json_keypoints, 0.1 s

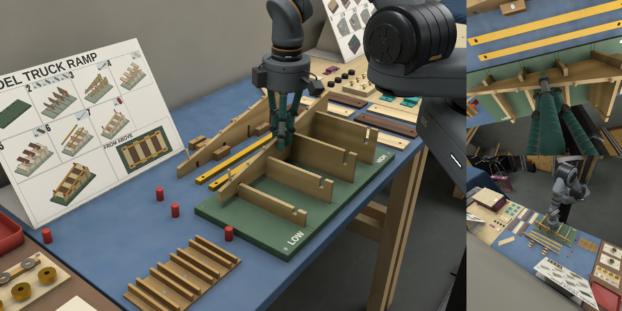R 372 -247 67, 0 0 -100, -17 -99 0, 15. Base. Camera 487 691 572, -1 -87 -50, -100 1 0
{"arm": {"points": [371.8, -247.3, 187.2, 374.8, -230.0, 67.2, 368.9, -264.8, 67.3]}, "base": [0.0, 0.0, 0.000]}

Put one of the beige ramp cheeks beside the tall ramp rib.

{"arm": {"points": [371.9, -246.9, 177.2, 373.5, -237.5, 57.2, 370.2, -257.3, 57.3]}, "base": [-0.1, -0.2, 0.000]}
